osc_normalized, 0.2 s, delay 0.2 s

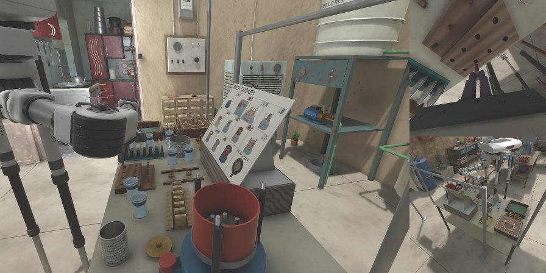R 373 234 89, -26 -1 -97, 3 -100 0, 9. Base. Camera 885 -407 471, -24 91 -35, 97 26 2

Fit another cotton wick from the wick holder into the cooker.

[0.175, -0.121, 0.131, 0.000, 0.000, 0.000, 1.00, 0.000, 0.000, 0.000]
